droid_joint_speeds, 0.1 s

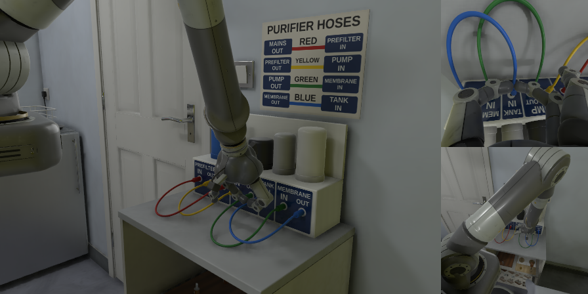R joints 48 46 31 122 -10 0 -118, 583 -100 72, 41 20 -89, -18 97 13, 0, tips 0 -15 158, 30 96 176, 0 9 161, -30 96 176. Torso joints 830. Camera 40 -728 394, 57 79 -21, 81 -59 0

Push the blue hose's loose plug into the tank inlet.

[-0.09, 0.04, -0.06, -0.06, 0.07, -0.05, 0.08, 1.00, 0.000, 0.000, 0.000, 0.000, 0.000, 0.000, 0.000, 0.000, 0.000, 0.000, 0.000, 0.000, 0.000]
